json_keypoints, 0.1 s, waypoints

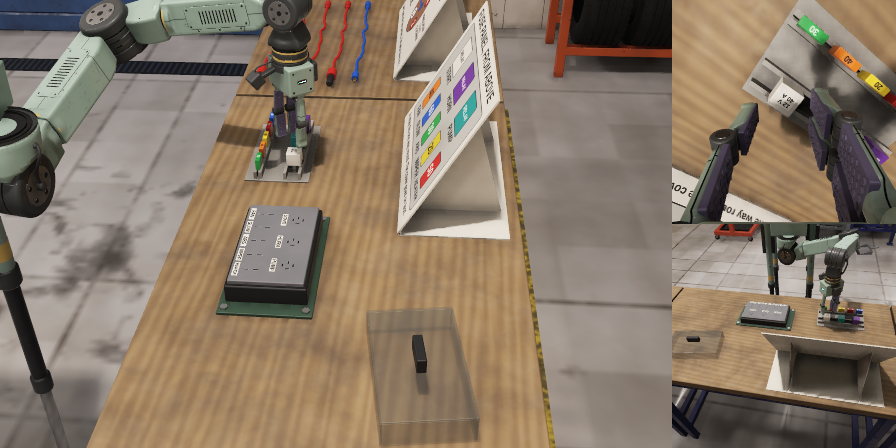R 691 207 966, 0 0 -100, -49 87 0, 45. Base. Camera 771 -1219 1757, 0 82 -58, 100 -1 -2
{"arm": {"points": [691.5, 206.3, 1086.5, 707.2, 178.4, 966.4, 675.2, 234.6, 966.6]}, "base": [0.0, 0.0, 0.000]}

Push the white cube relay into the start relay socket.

{"arm": {"points": [691.5, 206.4, 1085.6, 713.3, 183.1, 965.6, 669.0, 230.0, 965.7]}}
